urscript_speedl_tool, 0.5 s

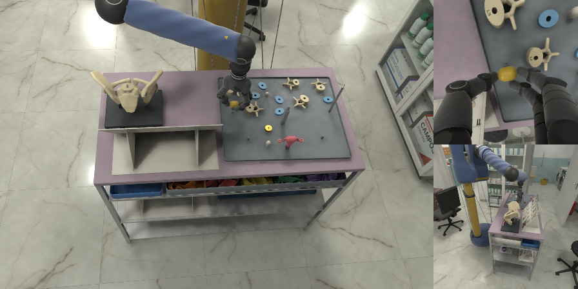R 146 1206 908, 0 100 0, 98 0 -17, 28, tips 0 -26 176, 15 31 179, -15 17 176. Base. Camera 2159, 5 86 51, 100 -6 0

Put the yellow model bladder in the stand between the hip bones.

speedl(in_tool([-0.010, -0.079, -0.104, -0.01, 0.02, 0.00]), a=5)
rq_move(234)
set_thumb([0.000, 0.000, 0.000])
set_index([0.000, 0.000, 0.000])
set_middle([0.000, 0.000, 0.000])
set_base([0.000, 0.000, 0.000])
